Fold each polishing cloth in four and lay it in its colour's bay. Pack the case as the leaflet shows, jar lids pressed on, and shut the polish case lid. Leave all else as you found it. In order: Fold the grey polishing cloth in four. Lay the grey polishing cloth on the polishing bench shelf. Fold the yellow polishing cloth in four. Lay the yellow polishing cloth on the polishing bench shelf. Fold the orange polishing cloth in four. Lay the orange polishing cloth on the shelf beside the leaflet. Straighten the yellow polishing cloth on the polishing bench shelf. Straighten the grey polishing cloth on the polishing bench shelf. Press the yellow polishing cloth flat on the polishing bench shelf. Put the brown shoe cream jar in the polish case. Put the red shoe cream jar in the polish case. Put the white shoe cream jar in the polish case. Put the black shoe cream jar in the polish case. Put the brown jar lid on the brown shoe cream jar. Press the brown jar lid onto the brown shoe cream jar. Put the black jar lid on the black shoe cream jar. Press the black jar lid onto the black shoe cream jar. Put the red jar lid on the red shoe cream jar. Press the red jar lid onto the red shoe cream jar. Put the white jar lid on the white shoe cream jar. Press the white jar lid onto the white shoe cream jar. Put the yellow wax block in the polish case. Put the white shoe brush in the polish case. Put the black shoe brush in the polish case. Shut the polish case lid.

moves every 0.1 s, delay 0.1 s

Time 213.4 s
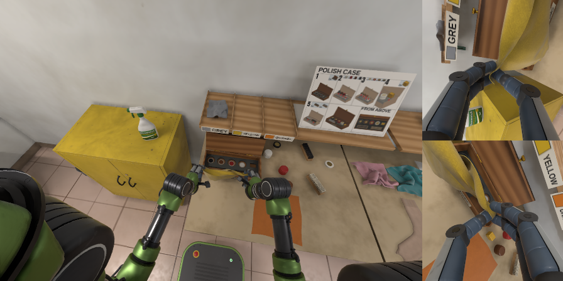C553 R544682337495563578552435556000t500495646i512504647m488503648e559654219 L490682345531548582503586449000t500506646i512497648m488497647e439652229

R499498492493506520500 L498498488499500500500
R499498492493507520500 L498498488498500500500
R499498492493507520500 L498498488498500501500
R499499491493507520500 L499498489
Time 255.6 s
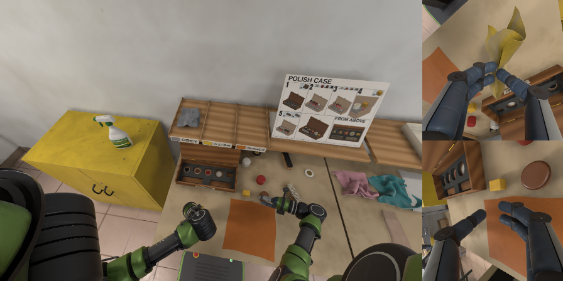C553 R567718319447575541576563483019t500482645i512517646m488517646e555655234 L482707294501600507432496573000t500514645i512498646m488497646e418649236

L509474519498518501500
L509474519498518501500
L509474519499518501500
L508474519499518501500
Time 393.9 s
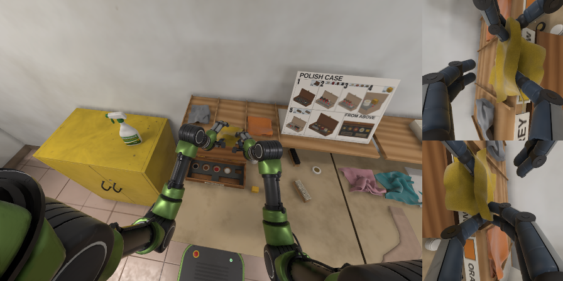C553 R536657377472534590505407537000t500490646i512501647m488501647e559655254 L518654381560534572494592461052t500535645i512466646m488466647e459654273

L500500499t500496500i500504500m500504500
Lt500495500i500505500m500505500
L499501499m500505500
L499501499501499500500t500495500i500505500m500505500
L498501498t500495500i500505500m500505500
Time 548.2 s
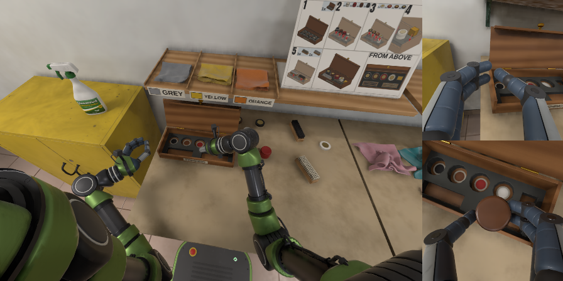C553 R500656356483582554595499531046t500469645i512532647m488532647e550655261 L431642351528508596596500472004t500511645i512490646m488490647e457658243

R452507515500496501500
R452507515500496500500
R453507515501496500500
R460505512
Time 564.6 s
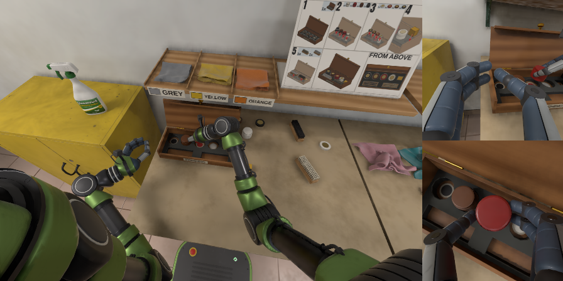C553 R487663375479582553593500537047t500469645i512533647m488533647e543649276 L431642351528508596596500472004t500511645i512490646m488490647e457658243

R498513502
R498510501
hold
hold
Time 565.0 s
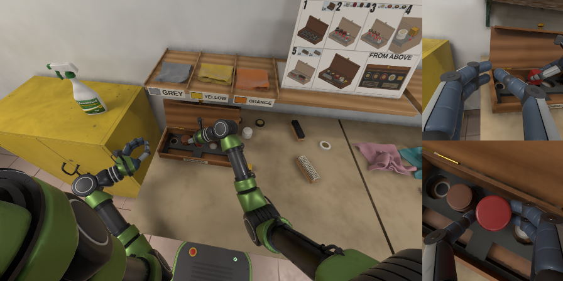C553 R486668376479582553593500537047t500469645i512533647m488533647e543649276 L431642351528508596596500472004t500511645i512490646m488490647e457658243

hold
hold
R501501498
R502503498
R502504498
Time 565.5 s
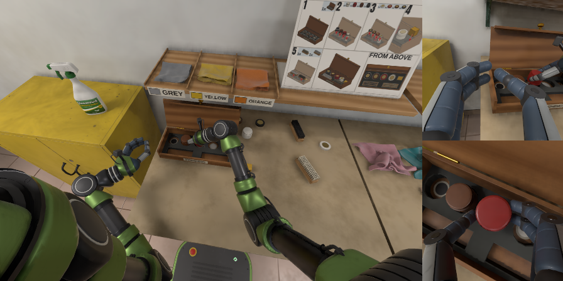C553 R486668376479582553593500537047t500469645i512533647m488533647e543649275 L431642351528508596596500472004t500511645i512490646m488490647e457658243

R502504499
R502504499
R502503499
R501503499
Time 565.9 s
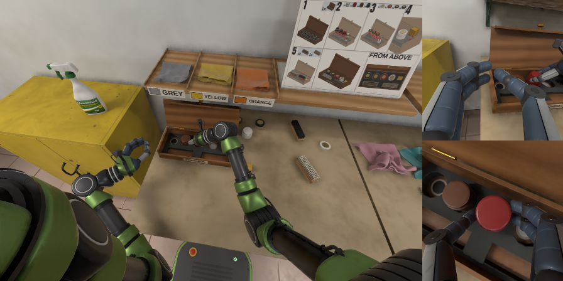C553 R486670376479582553593500537047t500469645i512533647m488533647e544649275 L431642351528508596596500472004t500511645i512490646m488490647e457658243

R501504499
R500504499
R500504499
R500504499
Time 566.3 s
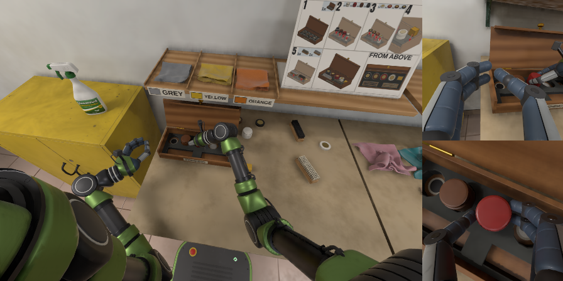C553 R487672376479582553593500537047t500469645i512533647m488533647e544650274 L431642351528508596596500472004t500511645i512490646m488490647e457658243

hold
R501502499
hold
hold
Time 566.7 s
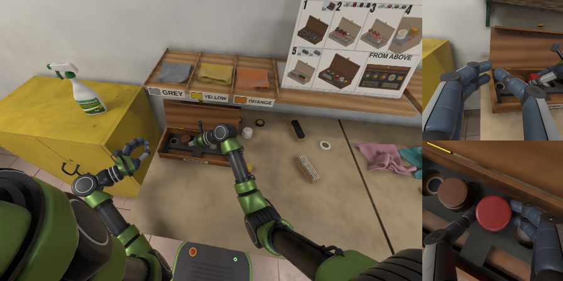C553 R486673376479582553593500537046t500469645i512533647m488532647e544650274 L431642351528508596596500472004t500511645i512490646m488490647e457658243

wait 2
Rt500506499i500494499m500494499
Rt500501500i500500501m500500501
Rt500498500i500502500m500502500
Rt500498500i500503500m500503500
R501500499500500500500t500497500i500504500m500505500
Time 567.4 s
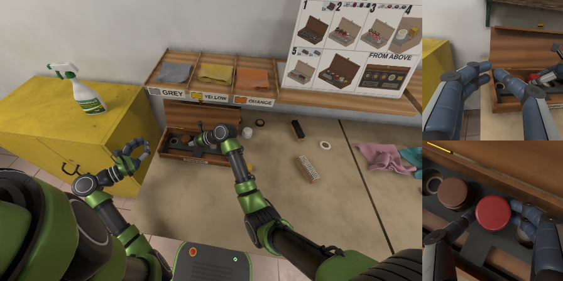C553 R487673376479582553593500537050t500467645i512534647m488533647e544650274 L431642351528508596596500472004t500511645i512490646m488490647e457658243

Rt500497500i500503500
Rm500505500
Rm500505500
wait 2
Rm500504501
Rm500505501
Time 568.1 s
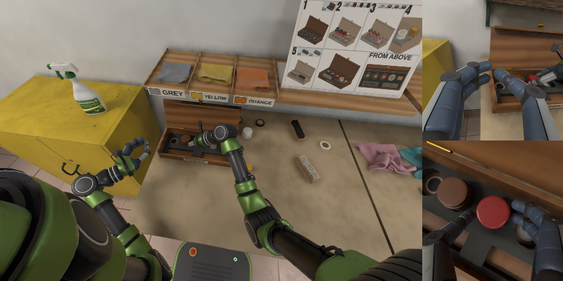C553 R487673376479582553593500537057t500464645i512537647m488538647e544650274 L431642351528508596596500472004t500511645i512490646m488490647e457658243

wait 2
R500496499
R500491498
R500486498
R500481497t500499500m500497500
R500479497
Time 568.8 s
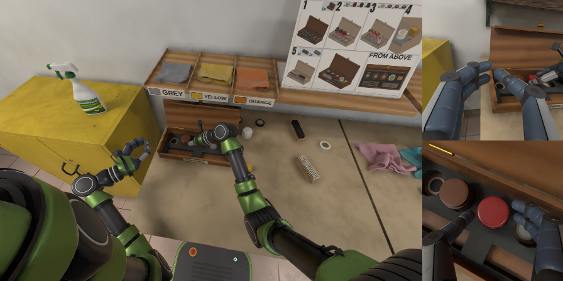C553 R486671375479582553593500537058t500464645i512537647m488541647e544650274 L431642351528508596596500472004t500511645i512490646m488490647e457658243

R500479498t500498500
R500482499
R500487499
R500492499
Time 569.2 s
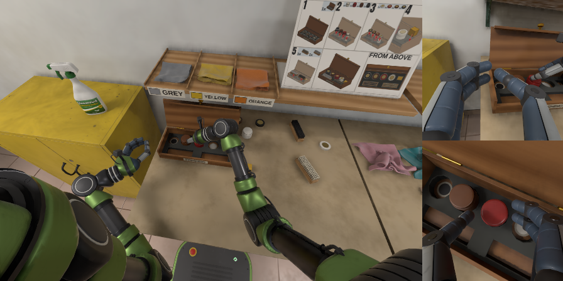C553 R486665375479582553593500537058t500462645i512537647m488538647e543649276 L431642351528508596596500472004t500511645i512490646m488490647e457658243

R501495499
hold
hold
hold
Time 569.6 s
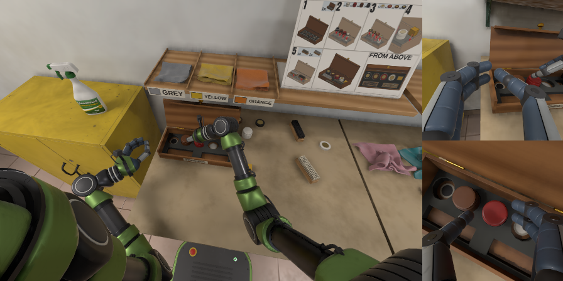C553 R486663375479582553593500537059t500462645i512537647m488538647e543648276 L431642351528508596596500472004t500511645i512490646m488490647e457658243

R509496493501500500500t500496500i500504499m500504499
R519493488503500501500t500487500i500513499m500512499
R533489481505501502500t500487501i500513500m500513500
R543487478506501503500t500490500
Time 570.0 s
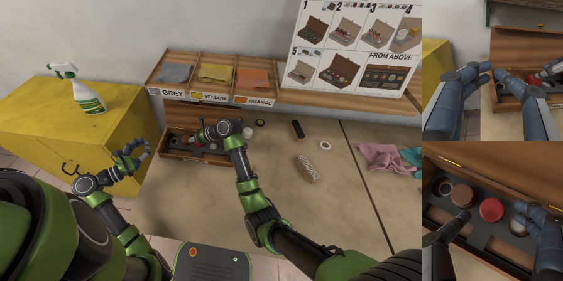C553 R490662373479581555593500537072t500455645i512544646m488544647e544649275 L431642351528508596596500472004t500511645i512490646m488490647e457658242

R550487478507501503500
R555489481507501503500
R557492485507500502500
R559495490507500502500
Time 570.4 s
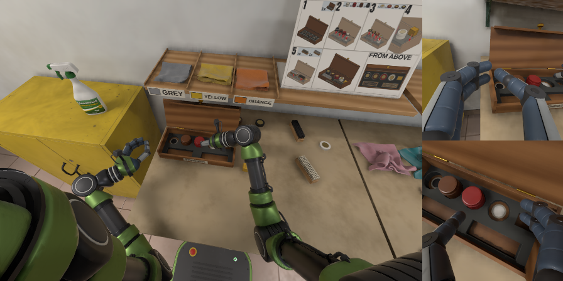C553 R503658367477576560593500536085t500448645i512550647m488551647e551654265 L431642351528508596596500472004t500511645i512490646m488490647e457658243

R560498493507500502500
R560499495506500502500
R560499495506499502500
R559499497507499503500
